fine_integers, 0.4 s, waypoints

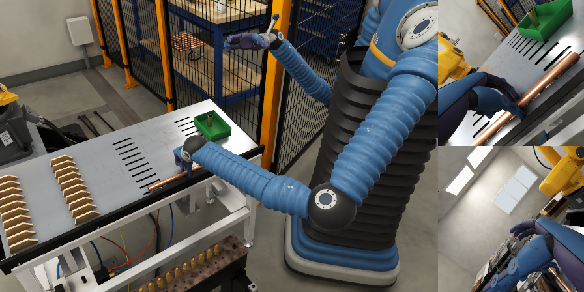R 536 32 698, -9 98 16, 100 8 4, 116, tips 15 -27 139, 23 111 142, 6 111 142, -11 111 137. L 726 265 262, 6 -7 -100, -68 73 -9, 30, tips 14 -20 145, 24 -65 142, 7 -65 142, -9 -34 60. Camera 415 1202 1151, 15 -77 -62, -98 -19 0
53640,3151,69842,-10122,-11486,-12435,11620,1503,-2702,13872,2305,11069,14224,606,11095,14215,-1056,11149,13747,72593,26549,26163,-11458,28933,-1334,2971,1440,-2002,14501,2391,-6463,14219,657,-6482,14239,-876,-3416,5982

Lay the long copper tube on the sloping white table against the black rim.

53644,3121,69847,-10109,-11488,-12455,11620,1502,-2701,13872,2305,11069,14224,606,11094,14215,-1056,11148,13747,72182,26830,29402,-11456,28931,-1332,3180,1440,-1801,14501,2389,-6561,14221,656,-6615,14233,-878,-3240,6604
